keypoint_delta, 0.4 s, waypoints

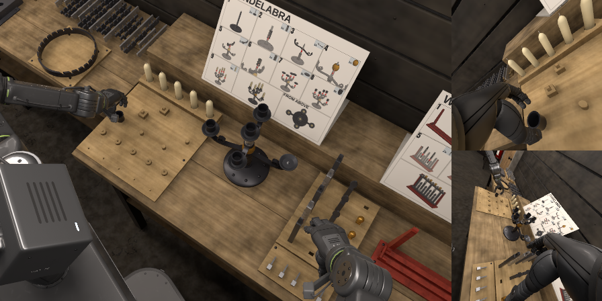R 189 866 221, 0 100 0, -18 0 98, 81, tips 13 -10 103, 18 89 104, 3 89 105, -11 90 102, -24 88 86. L -329 1138 729, 0 100 0, -34 0 -94, 46, tips 12 -10 104, 20 -69 106, 6 -69 105, -9 -34 55, -18 -32 50. Base. Camera 1190, 1 89 46, 100 -1 0

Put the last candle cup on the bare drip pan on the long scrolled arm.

R500500500500500500500500500 L496518500502499495504499504t500499501i500501500m500501500r500500500l500500500
